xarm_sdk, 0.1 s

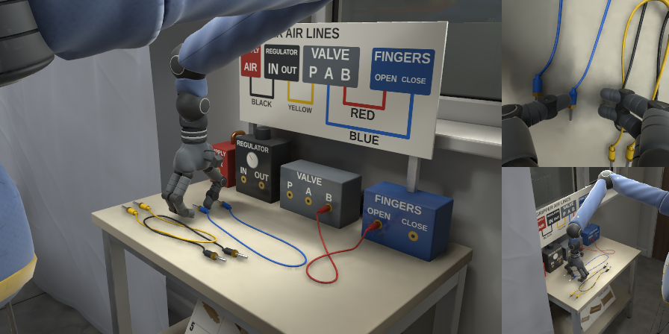R 704 -69 14, 0 0 -100, -95 33 0, 43, tips 0 -34 160, 15 32 161, -15 32 160. Camera -191 -627 447, 87 40 -29, 42 -91 -1
arm.set_servo_cartesian([703.8, -68.6, 13.8, 179.9, -0.1, -109.0])
arm.set_gripper_position(243)
arm.move_thumb(0.0, -33.9, 159.8)
arm.move_index(15.2, 32.1, 160.8)
arm.move_middle(-15.2, 31.9, 160.4)

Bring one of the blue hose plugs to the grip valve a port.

arm.set_servo_cartesian([703.8, -68.6, 9.0, 179.9, 0.0, -109.0])
arm.set_gripper_position(192)
arm.move_thumb(0.0, -30.7, 158.5)
arm.move_index(15.2, 24.0, 160.4)
arm.move_middle(-15.2, 25.8, 160.0)
